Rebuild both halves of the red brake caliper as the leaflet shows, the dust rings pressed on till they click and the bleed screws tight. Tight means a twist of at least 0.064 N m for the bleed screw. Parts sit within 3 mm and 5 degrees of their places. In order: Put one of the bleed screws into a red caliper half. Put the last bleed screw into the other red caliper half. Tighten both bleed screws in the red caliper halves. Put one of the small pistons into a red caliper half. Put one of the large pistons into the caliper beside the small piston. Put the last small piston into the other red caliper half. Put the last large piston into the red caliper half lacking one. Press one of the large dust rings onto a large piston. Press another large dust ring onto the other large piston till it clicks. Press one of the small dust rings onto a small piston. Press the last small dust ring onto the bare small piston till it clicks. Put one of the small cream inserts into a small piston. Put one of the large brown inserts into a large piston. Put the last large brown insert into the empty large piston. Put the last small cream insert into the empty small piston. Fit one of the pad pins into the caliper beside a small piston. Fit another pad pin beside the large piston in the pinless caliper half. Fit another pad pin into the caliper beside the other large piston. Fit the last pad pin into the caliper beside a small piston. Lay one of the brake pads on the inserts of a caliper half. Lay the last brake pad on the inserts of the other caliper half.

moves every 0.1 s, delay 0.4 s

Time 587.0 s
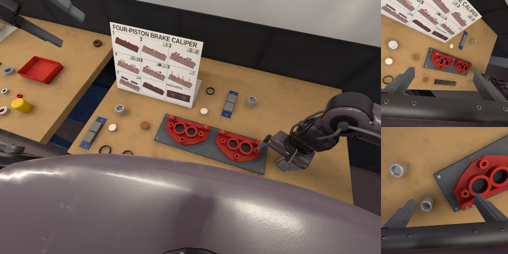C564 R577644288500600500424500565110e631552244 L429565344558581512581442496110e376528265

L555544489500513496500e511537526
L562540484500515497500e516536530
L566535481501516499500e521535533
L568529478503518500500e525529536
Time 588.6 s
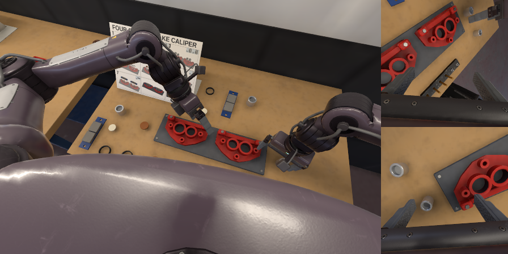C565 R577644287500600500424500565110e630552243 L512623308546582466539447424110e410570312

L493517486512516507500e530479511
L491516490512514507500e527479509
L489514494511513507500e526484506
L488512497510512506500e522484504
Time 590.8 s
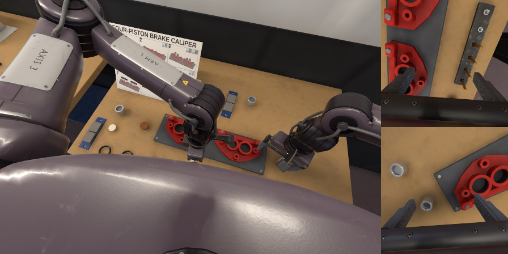C565 R577644288500600500424500565110e630552243 L506644293500600500482500402110e447547325

B482519470
B475526458
B475526458
B481518470
hold
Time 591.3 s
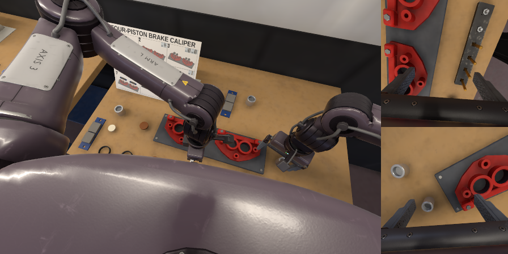C565 R576644287500600499424500565110e629552242 L506644292500600500482499402110e446547324

hold
hold
hold
hold
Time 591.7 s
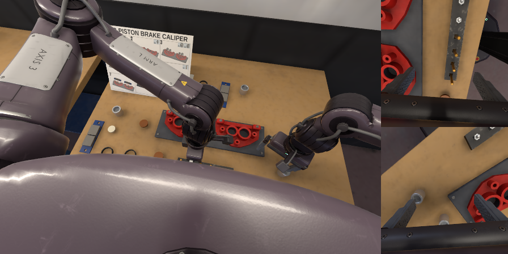C564 R577643288500600500424500565110e632553246 L507644294500600501482501402110e448547327

L495497493
hold
hold
hold
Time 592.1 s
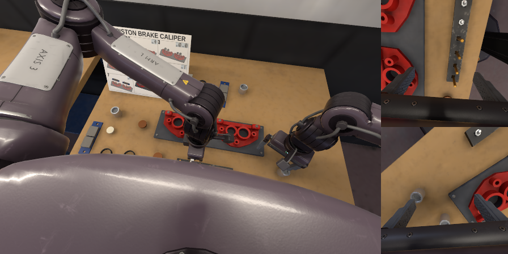C565 R577645288500600499424500565110e629552243 L506644293500600499482499402110e446547324

hold
L505503496500500500460
L510506492500500500460
L518510489500500500460
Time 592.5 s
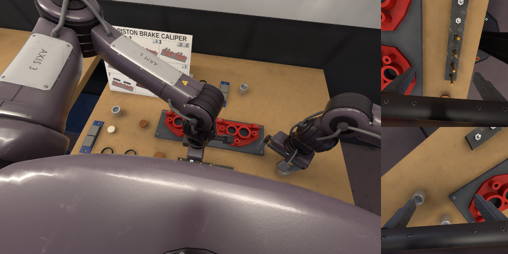C564 R577644288500600500424500565110e631552244 L507644293500600500482500402110e447547326

L525513487
L532517484501500500460
L535520483501500499460
L530520485500500499460
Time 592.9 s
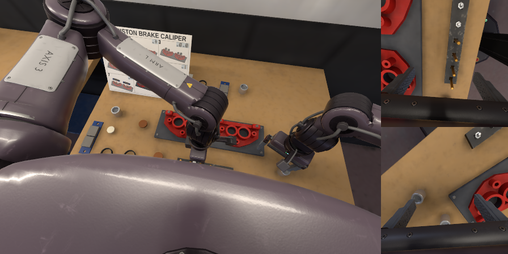C565 R577644287500600500424500565110e630552243 L509645292500600500482499402110e450548325

L523517488500500499462
L514512492e518507492
L507508495
L503503498500500500500
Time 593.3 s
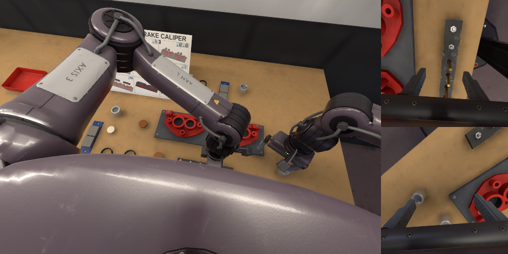C565 R577644288500600500424500565110e630552243 L522653285500600500482500402062e466555322

hold
L499499499
R499499499
hold
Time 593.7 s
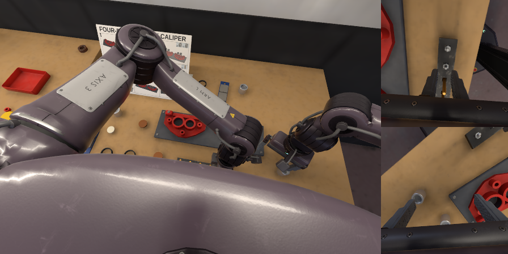C565 R576644288500600500424500565110e630552244 L530659282500600500482500402024e474559319

hold
L499504499
L500510498
L501515498
L501518498
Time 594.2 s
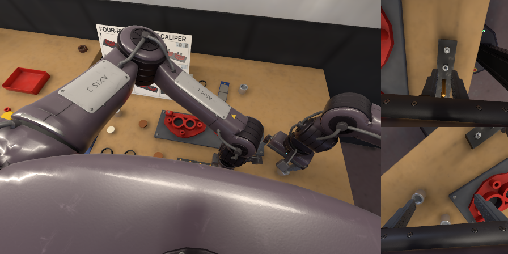C565 R576644288500600500424500565110e630552244 L530660282500600500482500402024e474560318

L500515498
L500510498500500499476
L499505499
L499502500
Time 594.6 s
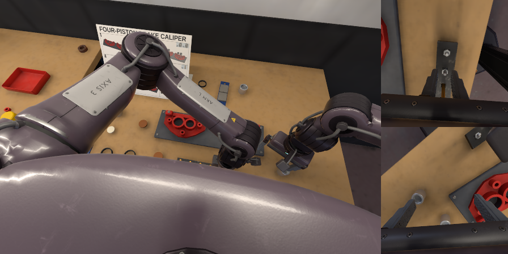C565 R576644288500600500424500565110e630552244 L531664282500600500482500402024e475562317

hold
L499500499
hold
hold
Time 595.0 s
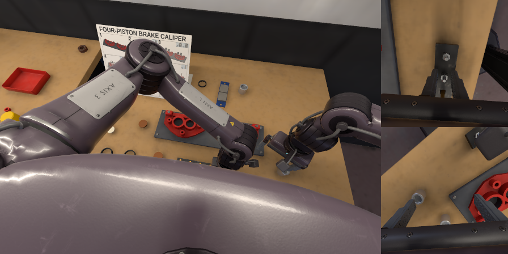C565 R576644288500600500424500565110e630552244 L531669281500600500482500402017e476565317

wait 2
L498493500500499500500
R498500499500500500460 L497484501500498500500
R493502498500500500460 L494475505500495500500
R486504497500500500460 L489469510501491500500e487481509
R478507495 L480472518500483500500
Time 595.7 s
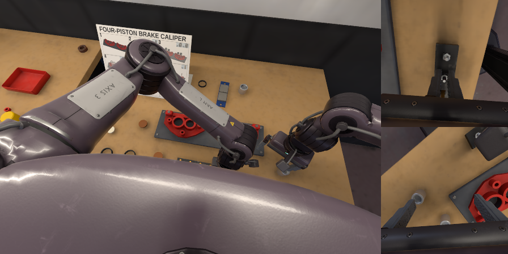C565 R576644288500600500424500565110e630552244 L531669281500600500482500402011e476565316

R471511493 L471480526500474500500
R464514492500500500460 L465490532500469500500
R460516491500500500460 L463497535500467501500
R458517490501500500460 L463501535500466500500
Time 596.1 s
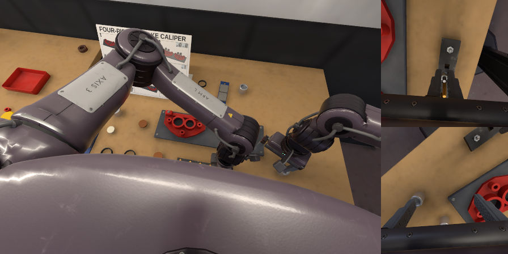C564 R574645287500600500424500565110e629553246 L529659284501600500490500400011e471560320

R460516491501500500470e475517539 L464501534500466500500e454498500
R465513491e474509538 L463501534500466500500e456495497
R472511493e476504531 L464501534500467500500
R481507495 L469502530500471500500
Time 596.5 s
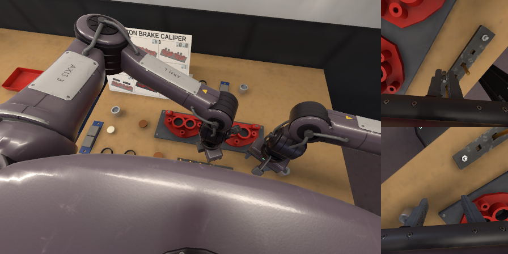C565 R560652284500600499424500565054e624559259 L515654297500600500534500406011e453557324

R488504497 L475503524500477500500
R495502497 L483502515500485501500
L491501508501491501500
L496501503
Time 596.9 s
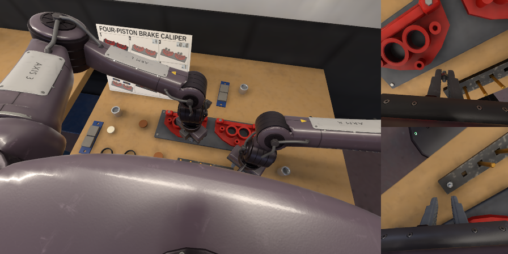C565 R545658280500600500424500565024e614564275 L500654312500600500576500435011e433556323

R500499499 L499500500500499500500
hold
hold
R499504499
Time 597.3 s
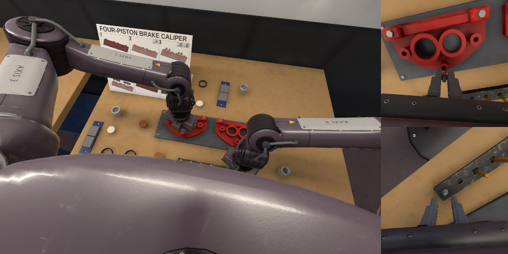C565 R542659280500600500424500565024e612566277 L493655320500600500589500455011e426557321

R498510499
R498516498
R497518499500499499500
R497515499
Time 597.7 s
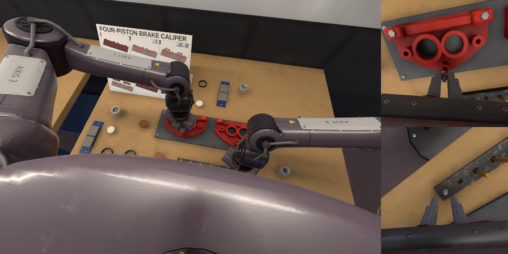C565 R542659280500600500424500565024e611566277 L492656321500600500591500458011e425557321

R498510499500500500476
R499505498
R500502498
hold
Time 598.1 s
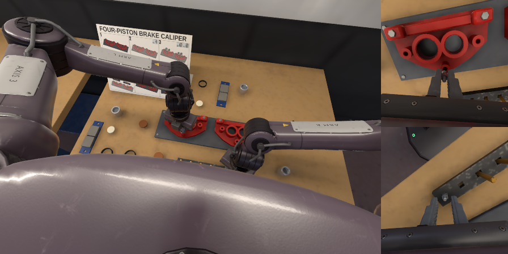C565 R541665280500600500424500564024e609569278 L492656321500600500591500457011e425557321

hold
hold
hold
hold
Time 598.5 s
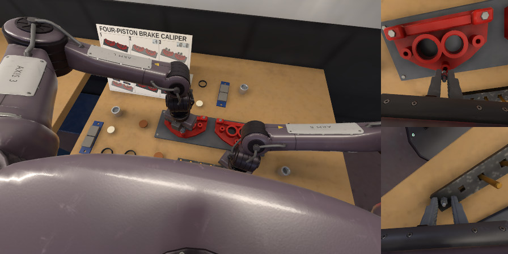C565 R541668279500600500424500564024e609571278 L492656321500600500590500457011e425557321

hold
R499493500
R500485501500497500500
R501479504500486500500
R503476509501474500500
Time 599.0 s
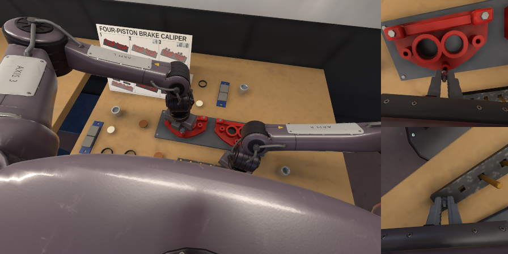C565 R541669279500600500424500564011e609571278 L492656321500600500590500457011e425557321

R505476513500462500500
R506478516500454500500e501476504
R506486517500451500500e500479504
R506493517500451500500e501485502
